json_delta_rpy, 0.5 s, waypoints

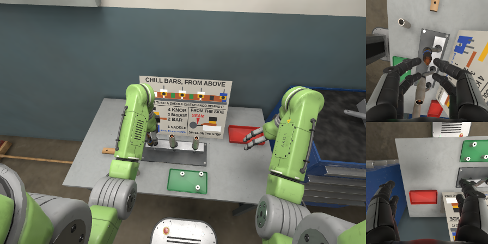R 439 -292 1042, 0 0 -100, 0 100 0, 126, tips 18 -74 147, 18 74 147, -18 74 147, -18 -74 147. L 479 179 984, 0 0 -100, 99 16 0, 23, tips 18 20 147, 18 -20 147, -18 -20 147, -18 20 147. Base. Head 5 55. Camera 105 6 1642, 57 5 -82, 9 -100 0

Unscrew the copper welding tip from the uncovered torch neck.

{"right": {"position": {"x": 0.1, "y": 0.1, "z": 0.0}}, "left": {"position": {"x": -10.8, "y": 1.6, "z": 0.7}, "rotation": {"roll": -0.1, "pitch": 0.1, "yaw": -34.3}, "thumb": {"thumb_x": 0.0, "thumb_y": 0.2, "thumb_z": 0.1}, "index": {"index_x": 0.0, "index_y": 0.3, "index_z": 0.2}, "middle": {"middle_x": 0.0, "middle_y": 0.5, "middle_z": -0.7}, "ring": {"ring_x": 0.0, "ring_y": -0.5, "ring_z": -0.7}}, "base": {"forward": 0.1, "left": 0.1, "turn_left": 0.0}, "head": {"pan": 0.1, "tilt": 0.0}}
